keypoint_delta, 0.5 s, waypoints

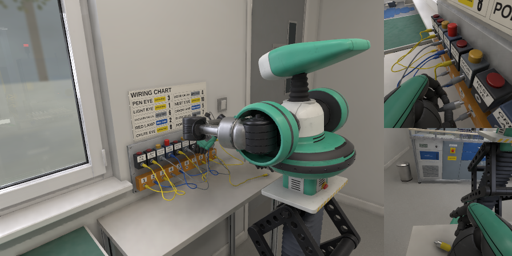R 398 604 1273, 50 85 18, 34 0 -94, 71, tips 15 -12 123, 15 104 124, 6 44 74, -10 40 66, -21 39 60. L 17 476 1225, -22 86 46, 78 -14 62, 2, tips 17 -34 106, 18 -57 108, 6 -45 63, -11 -43 56, -22 -42 51. Base. Camera 666, -1 27 96, 100 5 0

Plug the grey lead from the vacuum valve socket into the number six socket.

R500500500499500504502500495t500500500i500502499m500500500r500500500l500500500 L496542502498500498505499504t501495497i501506497m500500500r500500500l501500501 B500500500
